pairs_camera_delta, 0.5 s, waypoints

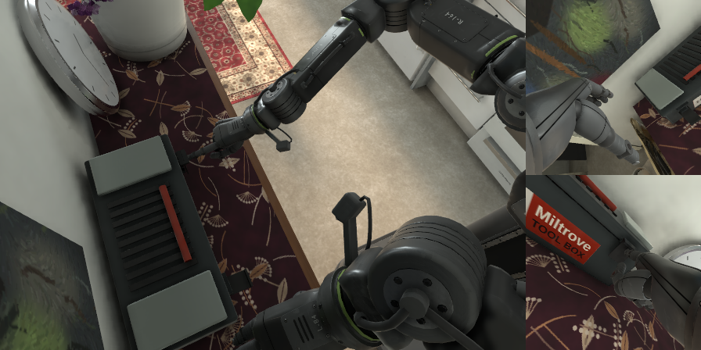R -92 -45 792, -27 48 84, -93 8 -35, 0, tips 26 70 74, 22 121 81, 4 34 53, -8 32 50, -18 32 46. L 20 171 386, -2 44 90, 92 -35 19, 81, tips 13 10 103, 18 -89 104, 3 -90 105, -11 -90 102, -24 -88 86. Camera 783, 2 -44 -90

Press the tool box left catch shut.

R: position x=+50 y=+23 z=+1 rotation rx=+0.1 ry=+0.0 rz=-0.4 thumb thumb_x=+0 thumb_y=+0 thumb_z=+0 index index_x=+0 index_y=+1 index_z=-2 middle middle_x=+0 middle_y=+0 middle_z=+0 ring ring_x=+0 ring_y=+0 ring_z=+0 little little_x=+1 little_y=-1 little_z=+1 | L: position x=+0 y=+0 z=+0 rotation rx=+0.0 ry=-0.1 rz=+0.0
